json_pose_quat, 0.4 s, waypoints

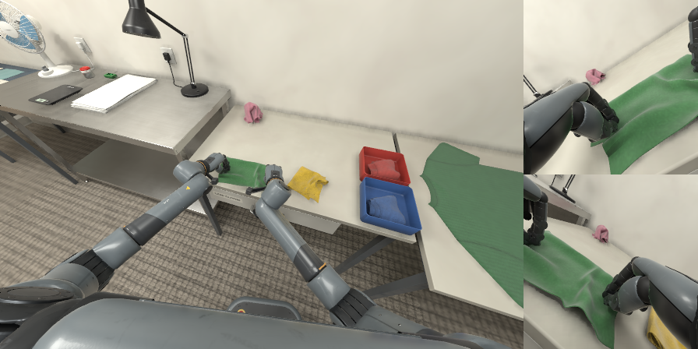R 605 31 818, 35 13 -93, 94 -3 35, 0, tips 17 44 123, 24 52 125, 6 45 122, -14 42 56. L 643 225 817, 31 -21 -93, -91 20 -35, 0, tips 17 -43 122, 24 -52 125, 6 -48 123, -14 -43 56. Base. Head 6 50. Camera 125 8 1422, 64 7 -77, 10 -99 0
{"right": {"position": [0.605, 0.031, 0.818], "rotation": [0.080, 0.697, 0.691, 0.172], "gripper": 0.000, "thumb": [0.017, 0.044, 0.123], "index": [0.024, 0.052, 0.125], "middle": [0.006, 0.045, 0.122], "ring": [-0.014, 0.042, 0.056]}, "left": {"position": [0.643, 0.225, 0.817], "rotation": [0.058, -0.605, 0.774, -0.181], "gripper": 0.000, "thumb": [0.017, -0.043, 0.122], "index": [0.024, -0.052, 0.125], "middle": [0.006, -0.048, 0.123], "ring": [-0.014, -0.043, 0.056]}, "base": [0.000, 0.000, 0.000], "head": [0.104, 0.874]}

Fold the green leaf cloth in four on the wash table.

{"right": {"position": [0.575, 0.038, 0.814], "rotation": [0.078, 0.698, 0.691, 0.169], "thumb": [0.019, 0.060, 0.116], "index": [0.023, 0.039, 0.120], "middle": [0.006, 0.041, 0.121], "ring": [-0.013, 0.041, 0.058]}, "left": {"position": [0.612, 0.233, 0.813], "rotation": [0.054, -0.604, 0.775, -0.177], "thumb": [0.019, -0.057, 0.116], "index": [0.023, -0.042, 0.121], "middle": [0.006, -0.041, 0.119], "ring": [-0.013, -0.042, 0.058]}}
